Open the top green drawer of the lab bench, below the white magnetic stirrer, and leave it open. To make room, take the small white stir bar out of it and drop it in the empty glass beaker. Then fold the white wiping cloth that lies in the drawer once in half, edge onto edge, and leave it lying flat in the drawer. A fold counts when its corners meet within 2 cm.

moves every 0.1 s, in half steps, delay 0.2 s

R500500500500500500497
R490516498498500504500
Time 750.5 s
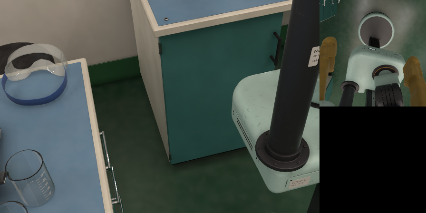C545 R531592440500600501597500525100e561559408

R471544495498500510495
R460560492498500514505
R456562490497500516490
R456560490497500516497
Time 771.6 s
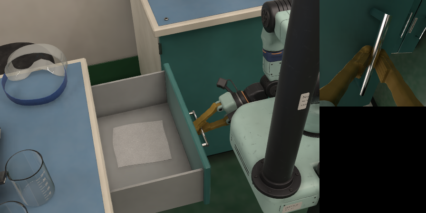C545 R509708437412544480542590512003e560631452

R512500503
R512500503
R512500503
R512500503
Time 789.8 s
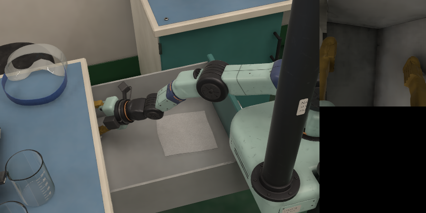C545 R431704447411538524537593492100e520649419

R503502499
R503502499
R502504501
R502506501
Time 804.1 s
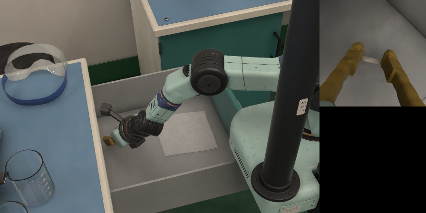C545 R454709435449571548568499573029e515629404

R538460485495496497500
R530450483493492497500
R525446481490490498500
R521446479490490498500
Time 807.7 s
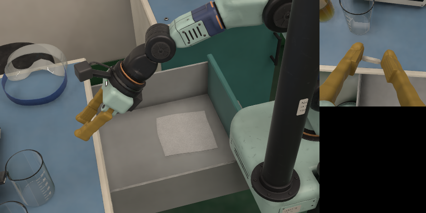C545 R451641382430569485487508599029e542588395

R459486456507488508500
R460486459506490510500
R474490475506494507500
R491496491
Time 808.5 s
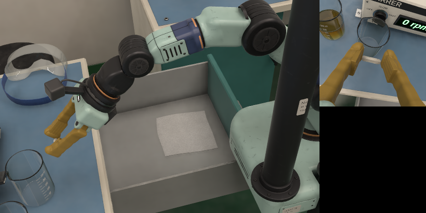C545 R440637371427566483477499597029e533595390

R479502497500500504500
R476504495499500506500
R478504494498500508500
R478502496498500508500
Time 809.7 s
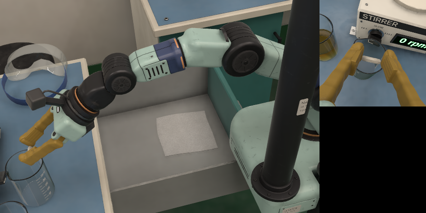C545 R428639368419557483478498597029e525604389

R479510497497500505500
R486506498
hold
hold
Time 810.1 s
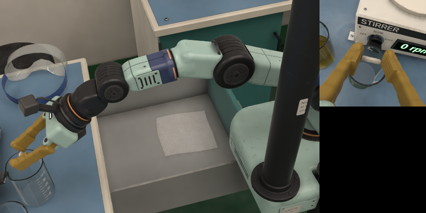C545 R423641367418554482478499597029e522610388

hold
hold
R502500501500500500514
hold
hold
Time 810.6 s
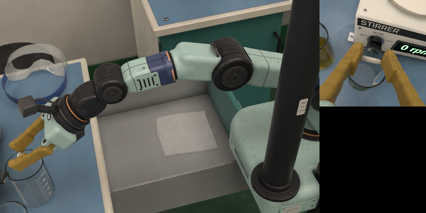C545 R423641367418554482478499597029e521611388

hold
hold
hold
hold
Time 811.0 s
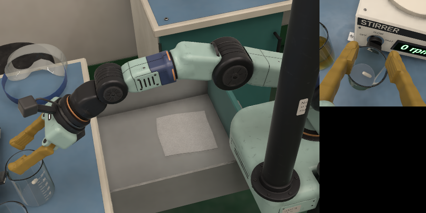C545 R423641367418554482478499597043e521611388

hold
hold
hold
hold
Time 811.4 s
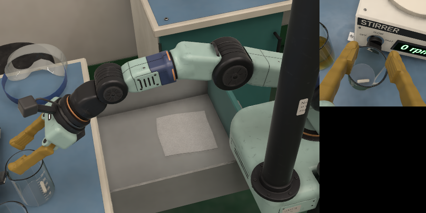C545 R423641367418554482478499597043e521611388

hold
R520492505
R540488510501500498500
R554486517502500496500
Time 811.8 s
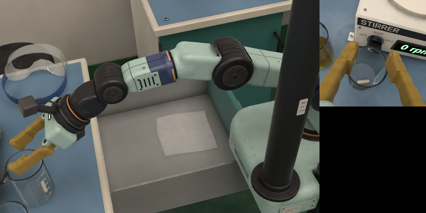C545 R423641367418554482478499597043e521611388

R556486522503500495503
R554490530502500490503
R554496537503500484503
R554498541503502479503
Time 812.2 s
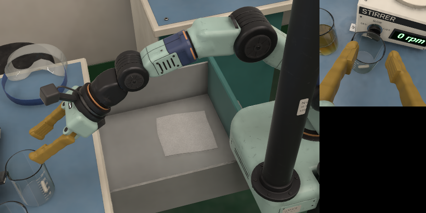C545 R434638371419556482478498597043e530598390

R553498547504502478503
R552502549506502478495
R551504551507500477500
R551506551505500476500
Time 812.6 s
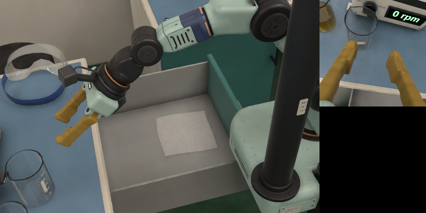C545 R445637380427566485478499598046e537591394

R554508550504502478496
R552516554504502478500
R550524557504502478500
R547530560506502478500
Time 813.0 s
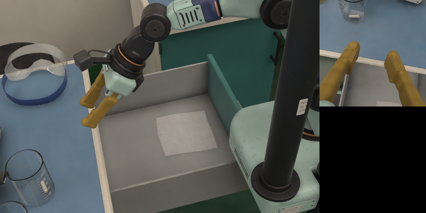C545 R456639391438577487479499598040e542588397

R546532562505500480500
R544532561505500480503
R542534560503502479503
R540536561503502479503
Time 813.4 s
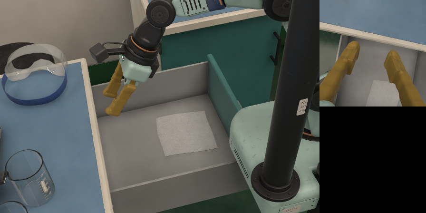C545 R465645403449585490479499598040e545586401

R541538564505502480497
R542538564505502480500
R542538564505500480500
R541538564505500480500
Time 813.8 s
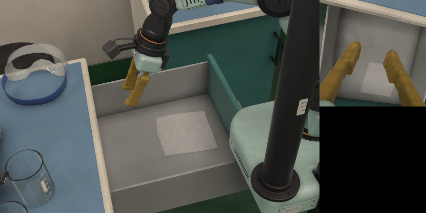C545 R473652416461592492480500598037e544587405

R538540560504502482500
R534542558504502482500
R532544558504500482500
R533548556505500485500
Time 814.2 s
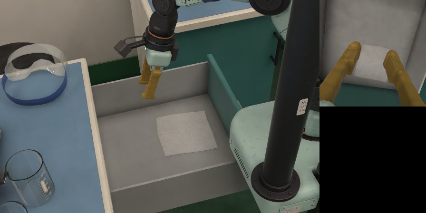C545 R481660428472596494480500598037e542589410

R534550554505502485500
R535552552503502484500
R534552549503500484500
R532552549504500486500
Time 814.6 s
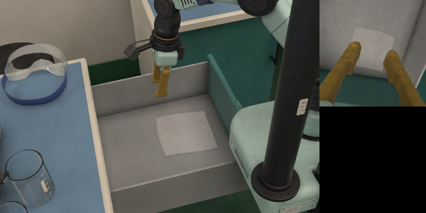C545 R488670440484599497481500598037e539593416

R528554549504502486500
R525554545503502488500
R523556540503500488500
R520556532503500493500
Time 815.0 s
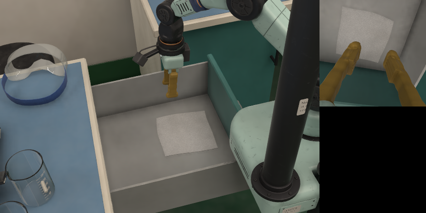C545 R494681450493600498481501598037e535600422

R517556526503500495500
R510558520
R507558517
R507558514
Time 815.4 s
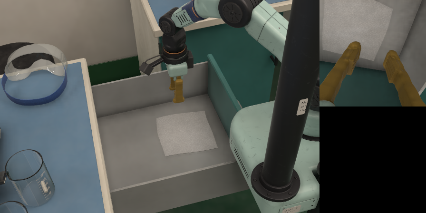C545 R498693456499600499481501598037e533607428

R506554512
R503534508
R501512503
hold
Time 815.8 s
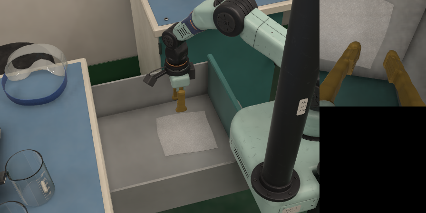C545 R499705459499600499481501598037e531615432

hold
hold
R500502500
R501506498
R501510498
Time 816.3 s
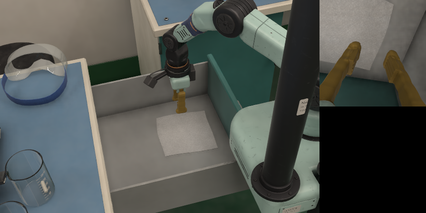C545 R499705459499600500481500598037e530616432

R501512498
R501514498
R501514498
R501512498
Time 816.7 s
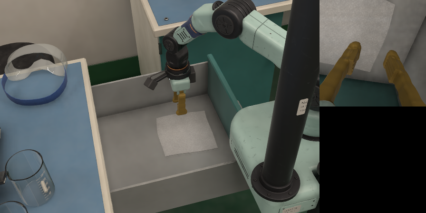C545 R499707459499600500481500598037e530617432

R499512497501500498500
R499514497
R501512498500500500500
R502512501
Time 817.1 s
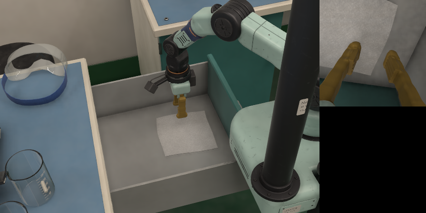C545 R500710458499600500481500598037e529619432

R502512501
R500512500
R499510497
R501512498
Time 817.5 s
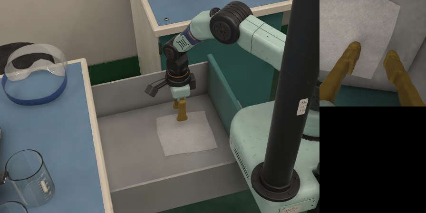C545 R500713458499600500481500598037e529621433

R503512499
R502512501
R500512500
R500512500
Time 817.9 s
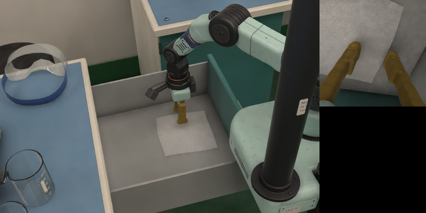C545 R500715458499600500481500598037e528622433

R500508500
R500506500
R501506498
hold
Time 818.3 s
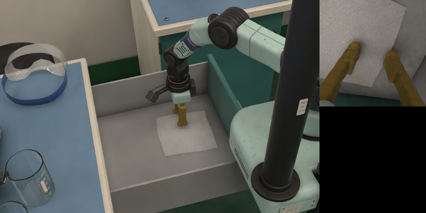C545 R500718458499600500481500598037e528624433

R502504496
R501506498
R500500500
R500500500
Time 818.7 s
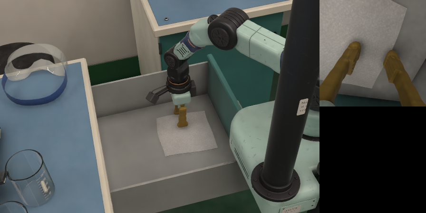C545 R500718458499600500481500598037e528625433

hold
hold
hold
hold
hold
